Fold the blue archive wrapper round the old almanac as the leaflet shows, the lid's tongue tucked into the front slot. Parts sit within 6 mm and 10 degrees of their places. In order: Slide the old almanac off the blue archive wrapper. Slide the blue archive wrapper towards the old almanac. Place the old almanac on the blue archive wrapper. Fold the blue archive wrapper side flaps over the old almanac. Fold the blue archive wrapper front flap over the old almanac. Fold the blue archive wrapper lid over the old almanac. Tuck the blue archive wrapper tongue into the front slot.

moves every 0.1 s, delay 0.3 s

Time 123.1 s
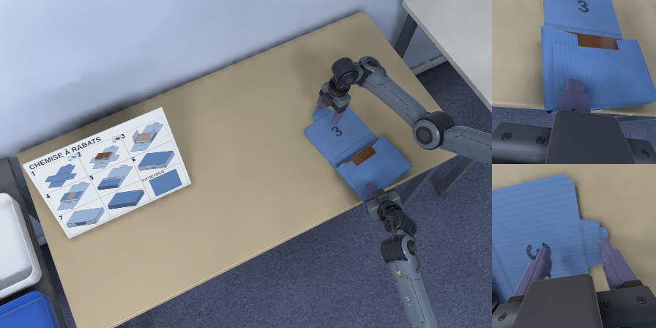C565 R568873475486598484442505581065e636818430 L596867406481559578592482536000e620837275

R501501499500500500497
hold
R500500499500500500497
hold
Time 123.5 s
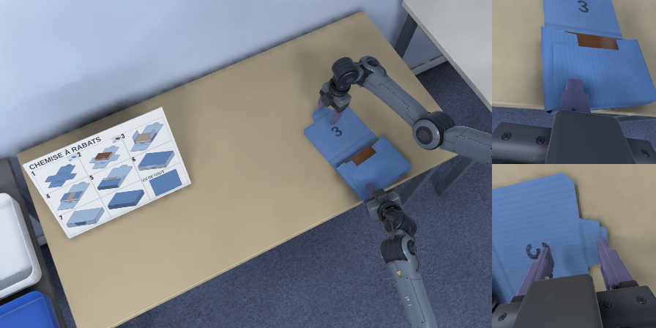C565 R568873475486598484442505581059e636818430 L596867406481559578592482536000e620837275

R501500499500500500497
hold
R501501500500500500497
hold
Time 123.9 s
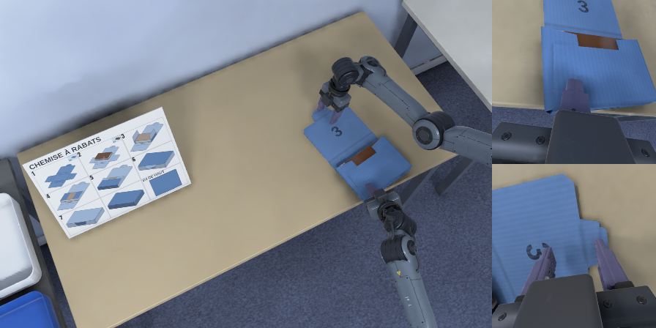C565 R568873475486598484442505581053e636818430 L596867406481559578592482536000e620837275

R501501499500500500497
hold
R500501499500500500497
hold
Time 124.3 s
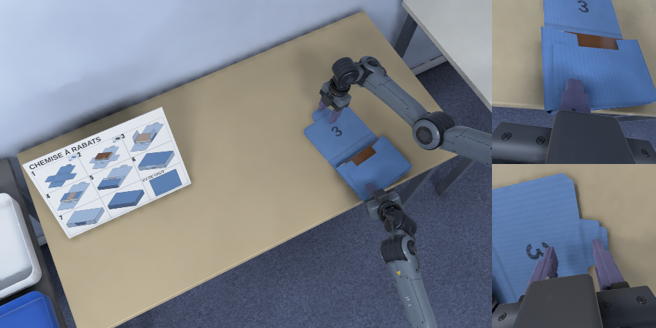C565 R568873475486598484442504581047e636818430 L596867406481559578592482536000e620837275

R501500500500500500497
hold
R501500499500500500497
hold
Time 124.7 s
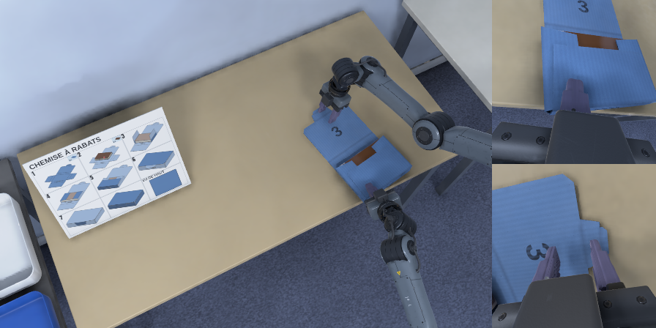C565 R568873475486598484442504581041e636819430 L596867406481559578592482536000e620837275

R501501499500500500497
hold
R500501499500500500497
hold
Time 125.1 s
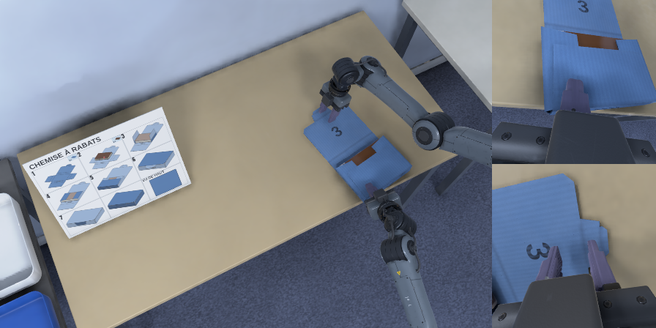C565 R568873475485598485442504581035e636819430 L596867406481559578592482536000e620837275

R501501500500500500497
hold
R501500499500500500497
hold
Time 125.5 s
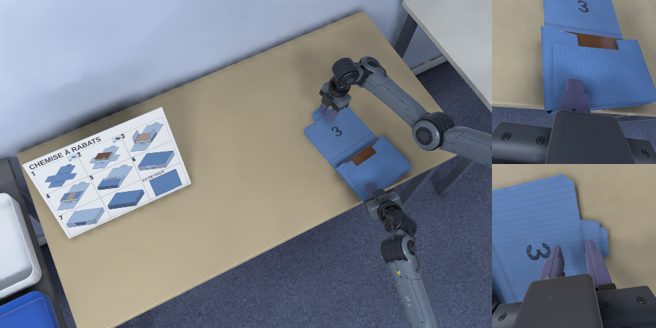C565 R568873475485598485442504581029e636819430 L596867406481559578592482536000e620837275

R500500499499500500497
R501501500
R501501500500500500497
hold
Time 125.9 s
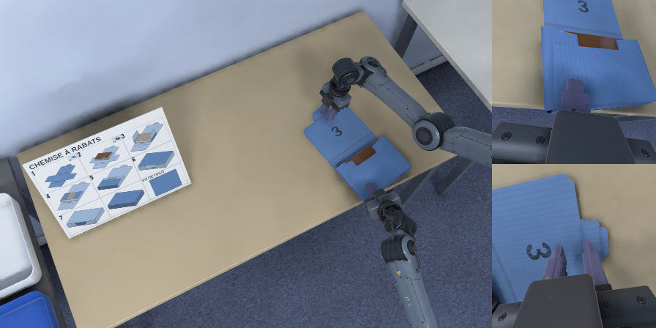C565 R568873474485598485442504581023e636819430 L596867406481559578592482536000e620837275

R501500499500500500497
hold
R500500499500500500497
hold
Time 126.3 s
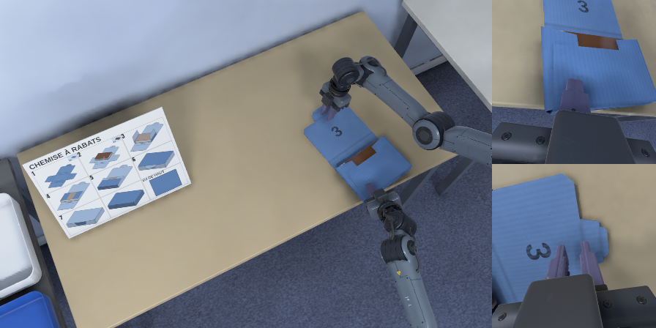C565 R568873475485598484442504581017e636819430 L596867406481559578592482536000e620837275

R500501500500500500497
R501501500
R502501499500500499497
R501501499
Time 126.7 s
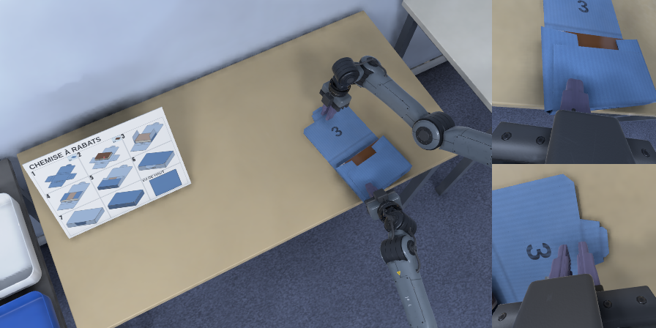C565 R568873475485598484442504581011e636818430 L596867406481559578592482536000e620837275

R500501500501500499540
R499501502502500497540
R498503504503499494540
R497503506504499493540 L502507498
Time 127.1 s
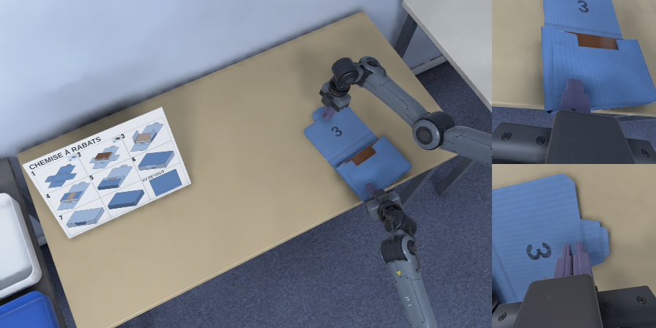C565 R568873475486598484442505581006e636818430 L596867406481559578592482536000e620837275

R497503506505500493540
R497505504505500493540
R498505503504500494540
R499503502502500497530
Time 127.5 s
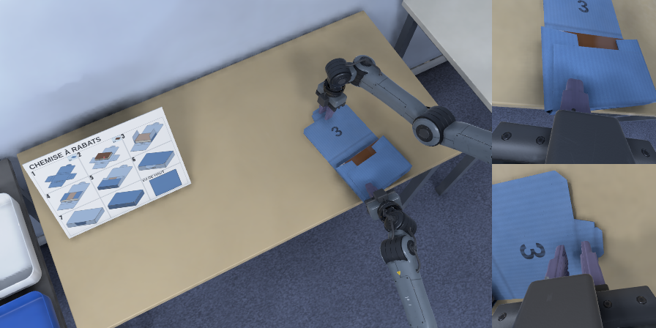C565 R567874477495599489441506581029e635815432 L596867406481559578592483536000e620837275

hold
hold
R501501499
R501505499
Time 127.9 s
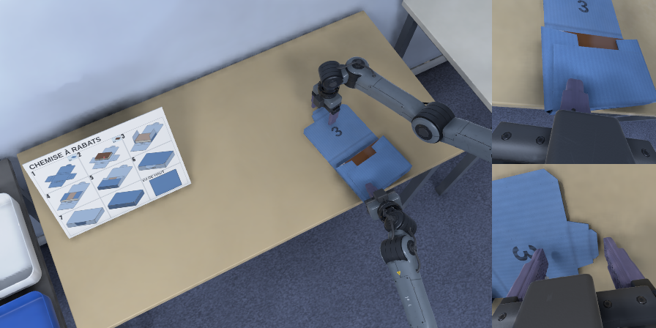C565 R566875478502600494442506581080e634812433 L596867406481559578592483536000e620837275

R502508499
R502508498
R502505497
R503503496
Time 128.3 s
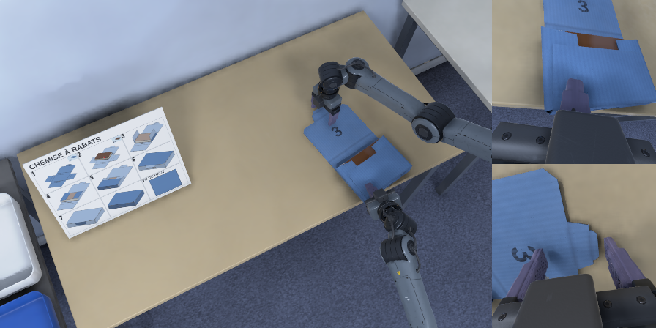C565 R566877478502600494442506581080e634812433 L596867406481559578592483536000e620837275

R503502496
R502501497
hold
hold
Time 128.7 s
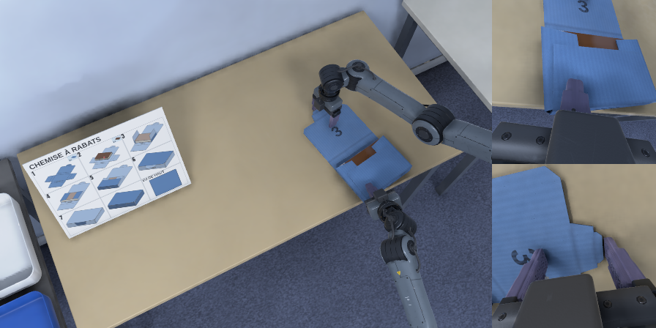C565 R567878477502600494442506581080e635814432 L596867406481559578592483536000e620837275

R502501499
R502502498501500500500
R502504499503500502500
R502506499504500503500
hold
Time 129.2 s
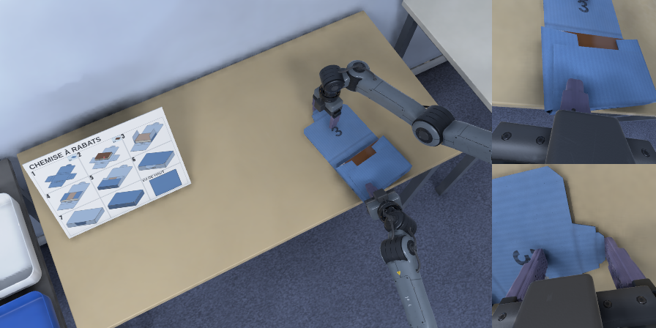C565 R567878476501600494442505581080e635815432 L596867406481559578592483536000e620837275

R502505498501500500497
hold
hold
hold
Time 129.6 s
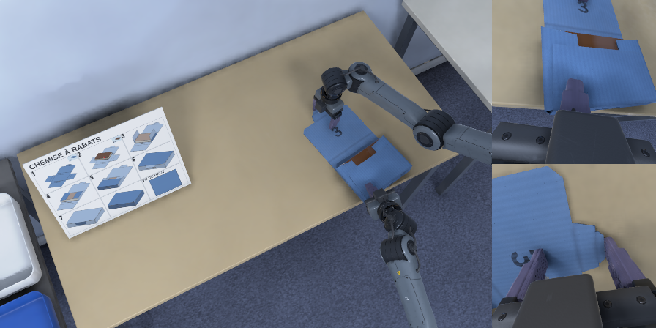C565 R567879477498600498442501581080e637819430 L596867406481559578592483536000e620837275

hold
R503505498501499500497
hold
R503506497500500500497
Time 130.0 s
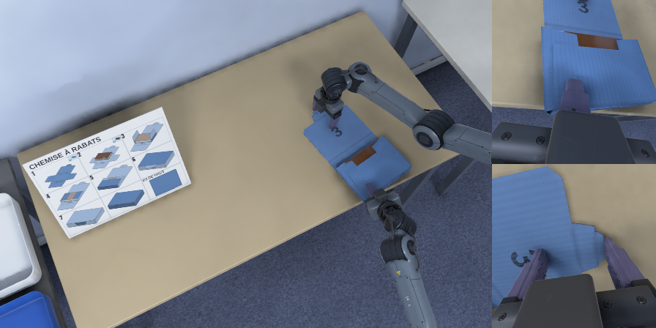C565 R567879477499600498442501581079e637819430 L596867406481559578592483536000e620837275

hold
R503506497
hold
hold
